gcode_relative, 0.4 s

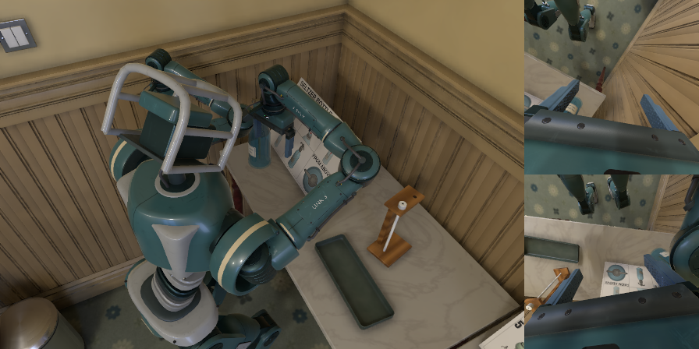R 352 11 1136, 0 0 -100, 0 100 0, 110. L 262 402 1067, 0 0 -100, 0 100 0, 110. Base. Camera -248 -559 1863, 48 50 -72, 71 -71 -1

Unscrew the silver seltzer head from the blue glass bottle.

M100 (base) 16.2 -22.1 4.1
